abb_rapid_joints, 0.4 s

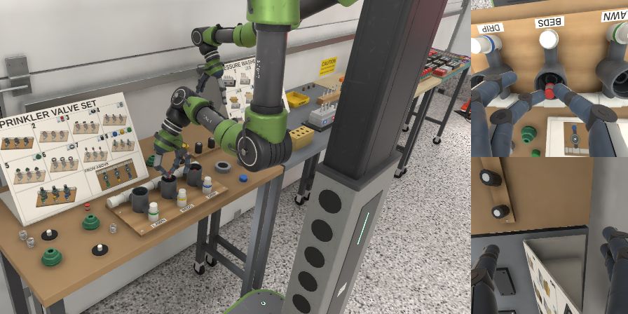R joints 0 49 27 0 -116 0, 643 -224 171, 0 0 -100, 100 0 0, 126, tips 0 -75 146, 12 74 147, -12 74 147. L joints -11 -14 106 -35 -92 -89, 374 214 104, -1 -9 -100, 17 98 -9, 26, tips 0 13 146, 12 -49 147, -12 -11 147. Torso joints 840. Camera -433 893 792, 55 -67 -50, -73 -67 11
T_ROB_R: MoveAbsJ [0.3,49.2,26.7,-0.2,-115.9,-0.3], vmax, fine, tool0;
T_ROB_R: g_MoveTo 126.1;
T_ROB_R: Set_thumb [0.0,-74.8,145.6];
T_ROB_R: Set_index [11.5,73.6,146.7];
T_ROB_R: Set_middle [-11.5,73.6,146.7];
T_ROB_L: MoveAbsJ [-11.3,-14.5,106.4,-34.8,-91.9,-89.3], vmax, fine, tool0;
T_ROB_L: g_MoveTo 25.7;
T_ROB_L: Set_thumb [0.0,12.9,145.7];
T_ROB_L: Set_index [11.5,-48.5,146.8];
T_ROB_L: Set_middle [-11.5,-11.2,147.2];
Set_torso [840.2];

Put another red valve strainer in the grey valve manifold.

T_ROB_L: MoveAbsJ [-11.3,-14.3,104.4,-34.8,-90.3,-88.3], vmax, fine, tool0;
T_ROB_L: g_MoveTo 10.6;
T_ROB_L: Set_thumb [0.0,8.8,144.1];
T_ROB_L: Set_index [11.5,-48.9,146.8];
T_ROB_L: Set_middle [-11.5,-3.9,144.4];
